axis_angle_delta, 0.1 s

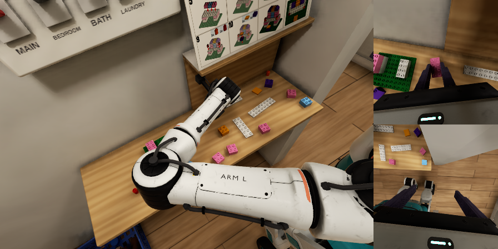R 299 -197 281, 0 0 -100, 0 -100 0, 128. L 512 315 38, 44 20 -87, 42 -91 0, 30. Base. Camera 81 463 652, 56 -13 -82, -39 -91 -13

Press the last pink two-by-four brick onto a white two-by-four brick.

right position: 0.0 0.0 0.0
left position: -1.0 2.1 2.6; rotation: -0.11 0.09 -0.99 3.5; gripper: 0.0
base: 0.0 0.0 0.0
